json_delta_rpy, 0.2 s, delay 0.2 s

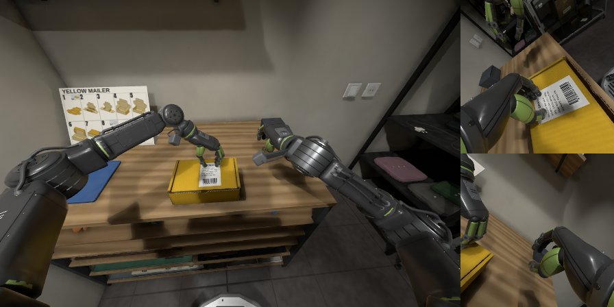R 535 -116 189, 56 12 -82, 80 16 58, 26, tips 15 26 124, 24 67 126, 6 68 125, -10 40 66, -21 39 60. L 531 72 95, -5 -2 -100, -14 99 -1, 29, tips 15 -24 125, 21 -68 125, 4 -67 125, -13 -69 122, -28 -71 109. Base. Head 0 40. Camera 103 -1 503, 77 0 -64, 0 -100 0

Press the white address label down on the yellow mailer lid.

{"right": {"position": {"x": 1.6, "y": -0.8, "z": 0.4}}, "left": {"grip": 0.48, "thumb": {"thumb_x": -0.3, "thumb_y": -1.0, "thumb_z": -0.3}}}
